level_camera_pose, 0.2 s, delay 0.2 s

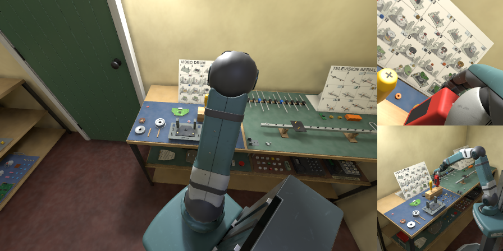R 195 546 701, 0 100 0, 28 0 96, 68, tips 15 5 125, 21 88 125, 4 88 125. Base. Head -43 49. Camera 735, 0 75 66, 100 0 0
R549637425500600500528500596068t500500500i500500500m500500500 B500500500 E500500

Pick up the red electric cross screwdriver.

R549636425500600500528500596057t500506500i500493500m500493500
